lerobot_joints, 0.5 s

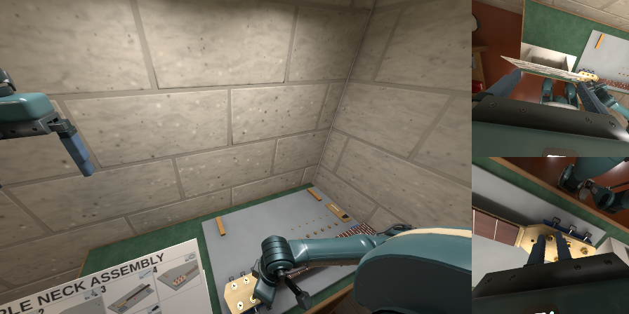R joints 23 53 -66 132 -139 88 33, 250 -183 66, 1 2 -100, -61 79 1, 21. L joints 123 42 -92 99 117 -106 60, 414 184 488, 0 0 -100, 0 -100 0, 110. Torso joints 482. Base. Head -22 32. Camera 112 -33 649, 79 -32 -53, -37 -93 0
{"right_j1.pos": 22.9, "right_j2.pos": 53.0, "right_j3.pos": -65.9, "right_j4.pos": 132.0, "right_j5.pos": -138.9, "right_j6.pos": 88.1, "right_j7.pos": 32.9, "right_grip.pos": 19, "left_j1.pos": 122.5, "left_j2.pos": 42.2, "left_j3.pos": -91.5, "left_j4.pos": 98.6, "left_j5.pos": 117.5, "left_j6.pos": -106.0, "left_j7.pos": 59.9, "left_grip.pos": 100, "t1.pos": 482.4, "forward.pos": 0.0, "left.pos": 0.0, "turn_left.pos": 0.0, "pan.pos": -22.0, "tilt.pos": 32.1}

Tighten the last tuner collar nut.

{"right_j1.pos": 34.1, "right_j2.pos": 55.0, "right_j3.pos": -78.2, "right_j4.pos": 131.9, "right_j5.pos": -136.1, "right_j6.pos": 83.5, "right_j7.pos": -27.5, "right_grip.pos": 19, "left_j1.pos": 122.5, "left_j2.pos": 42.3, "left_j3.pos": -91.5, "left_j4.pos": 98.5, "left_j5.pos": 117.5, "left_j6.pos": -106.0, "left_j7.pos": 59.9, "left_grip.pos": 100, "t1.pos": 482.4, "forward.pos": 0.0, "left.pos": 0.1, "turn_left.pos": 0.0, "pan.pos": -22.0, "tilt.pos": 32.1}
